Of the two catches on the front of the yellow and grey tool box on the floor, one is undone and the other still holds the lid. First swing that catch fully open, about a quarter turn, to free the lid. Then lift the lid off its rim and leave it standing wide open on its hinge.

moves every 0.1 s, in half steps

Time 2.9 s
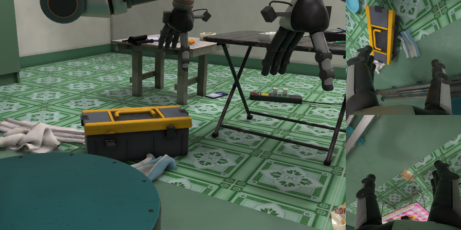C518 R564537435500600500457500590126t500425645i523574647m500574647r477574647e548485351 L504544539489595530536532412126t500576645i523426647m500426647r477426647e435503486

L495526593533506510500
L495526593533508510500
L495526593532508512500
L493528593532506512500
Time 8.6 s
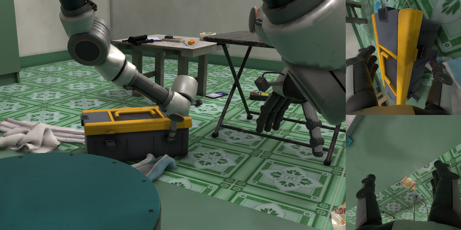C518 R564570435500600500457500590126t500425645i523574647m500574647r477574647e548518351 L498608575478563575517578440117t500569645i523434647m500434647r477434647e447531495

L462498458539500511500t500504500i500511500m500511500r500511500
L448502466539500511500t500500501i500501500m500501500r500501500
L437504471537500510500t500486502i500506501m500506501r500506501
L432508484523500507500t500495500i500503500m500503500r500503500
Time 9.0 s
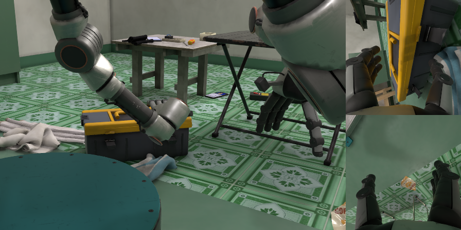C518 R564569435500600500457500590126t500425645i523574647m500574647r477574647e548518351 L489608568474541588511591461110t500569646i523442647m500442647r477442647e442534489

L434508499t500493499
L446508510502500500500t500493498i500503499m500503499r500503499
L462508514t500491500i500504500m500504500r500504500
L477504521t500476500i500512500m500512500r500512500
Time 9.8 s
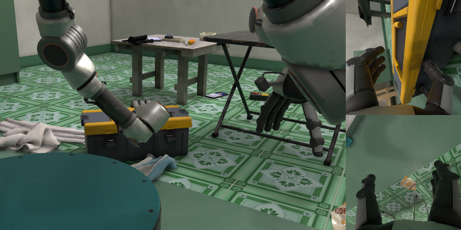C518 R564569435500600500457500590126t500425645i523574647m500574647r477574647e548518351 L474607572474535590509594467087t500555646i523450647m500450647r477450647e431533493

L499460506
L497456514498500500500t500499499
L492454525496500499500t500494500i500502500m500502500r500502500
L490446535492500498500i500508499m500508499r500508499
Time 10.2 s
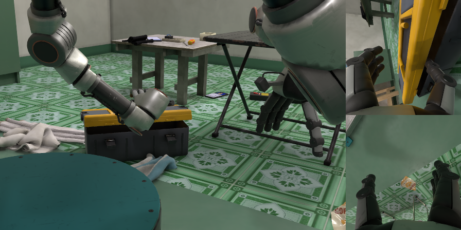C518 R564570435500600500457500590126t500425645i523574647m500574647r477574647e548518351 L473598575474537589510593465093t500558644i523447647m500447647r477447647e423531496

L488434542486500497500t500496501i500511500m500511500r500511500
L486430552481500494500t500498501i500511500m500511500r500511500
L483432564477500493500i500512500m500512500r500512500e456460549
L481442576475500494500t500496501i500501500m500501500r500501500e467456554
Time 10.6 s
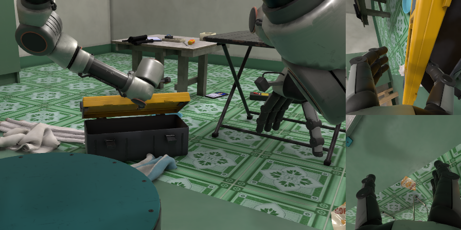C518 R564569435500600500457500590126t500425645i523574647m500574647r477574647e548518351 L470584586476550583514587452079t500556645i523459647m500459647r477459647e412524505

L477452583473500494500t500483500i500504499m500504499r500504499e480458553
L475466591475498492500t500469498i500509499m500509499r500509499e491460549
L475480593479498493500t500460493i500516497m500516497r500516497e506462546
L475494589481500494500i500513498m500513498r500513498
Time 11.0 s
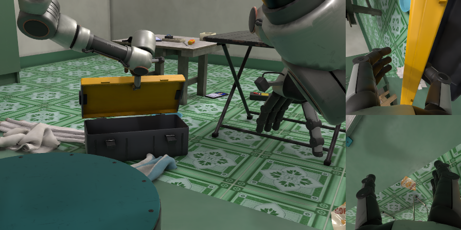C518 R564570435500600500457500590126t500425645i523574647m500574647r477574647e548518351 L465577603478564574518577438056t500539645i523465646m500465646r477465646e410515516

L477504581481500494500t500470490i500521496m500521496r500521496
L480514569482500496500t500512503i500494502m500494502r500494502
L482518560486500497500t500520506i500490503m500490503r500490503
L485524548491500496500t500524506i500488502m500488502r500488502
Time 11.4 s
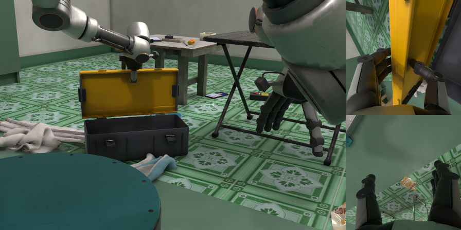C518 R564569435500600500457500590126t500425645i523574647m500574647r477574647e548518351 L459579621481575563521566428036t500525643i523472646m500472646r477472646e418511523

L489520539t500512503i500494501m500494501r500494501
L494510519498502500500t500503500i500499500m500499500r500499500
hold
L500502498t500498499
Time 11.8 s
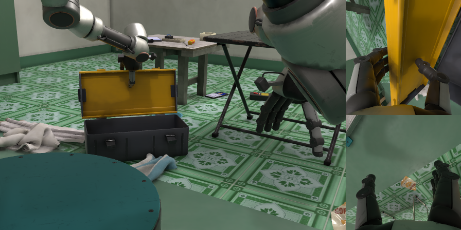C518 R564569435500600500457500590126t500425645i523574647m500574647r477574647e548518351 L458581627482577561521564426053t500536645i523466647m500466647r477466647e423510524

Li500502499
L500500498t500503499i500499499m500498499r500498499
L500494500502498500500t500509500i500492499m500492499r500491499
L500484502t500514500i500484499m500486499r500486499
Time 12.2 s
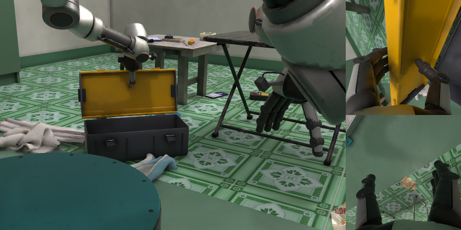C518 R564570435500600500457500590126t500425645i523574647m500574647r477574647e548518351 L458581627482577562521564427056t500537645i523464646m500464647r477464647e423510524

L502470500502500500500t500518500i500477499m500483500r500483500
L503456495504500501500t500519500i500478499m500482500r500482500
L507442479505500503500t500520500i500482500m500482500r500482500e454486504
L511434461507500504500t500521500i500488501m500482500r500482500e446486502
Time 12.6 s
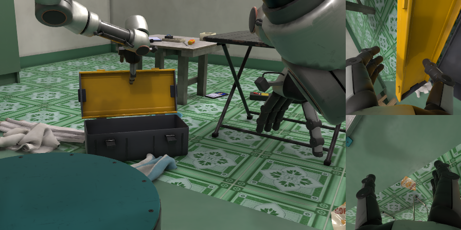C518 R564570435500600500457500590126t500425645i523574647m500574647r477574647e548518351 L459571625481574564521567428096t500557645i523440646m500443647r477443647e416508525

L515438444512500503500t500519500i500486501m500486501r500487501e448492492
L520442431514500503500r500491501e454498485
L522448423513500505500m500494500r500494500e465504484
L522454421511498505500i500499500e475508484
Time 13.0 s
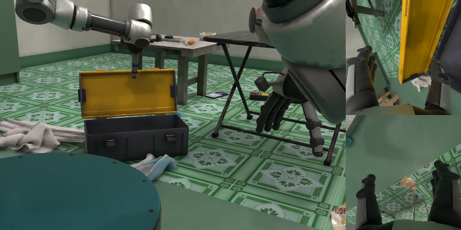C518 R564570435500600500457500590126t500425645i523574647m500574647r477574647e548518351 L463558610480568571519574435126t500575645i523425647m500428647r477428647e405507522

L520464433507498504500
L516476450505500503500
L508488473
L502498492500498500500
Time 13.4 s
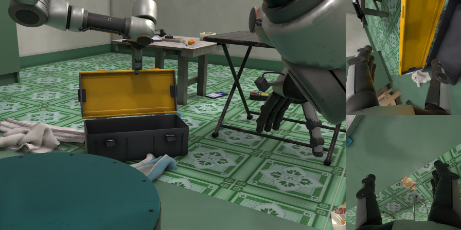C518 R564570435500600500457500590126t500425645i523574647m500574647r477574647e548518351 L466552599478564574517577439126t500576645i523426647m500426647r477426647e403509520

hold
hold
hold
hold
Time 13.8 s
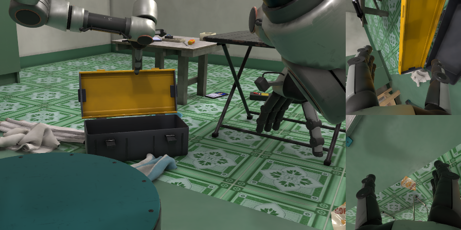C518 R564570435500600500457500590126t500425645i523574647m500574647r477574647e548518351 L466552599478564574518577439126t500576645i523426647m500426647r477426647e403509520

hold
hold
hold
hold
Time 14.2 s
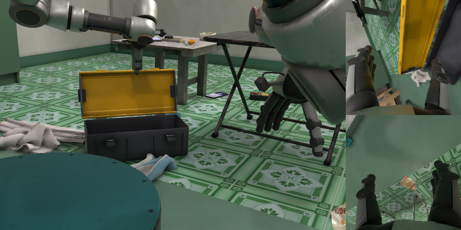C518 R564570435500600500457500590126t500425645i523574647m500574647r477574647e548518351 L466552599478564574518577439126t500576645i523426647m500426647r477426647e403509520

hold
hold
hold
hold
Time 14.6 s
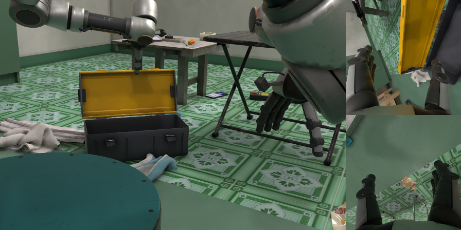C518 R564570435500600500457500590126t500425645i523574647m500574647r477574647e548518351 L466552599478564574518577439126t500576645i523426647m500426647r477426647e403509520

done
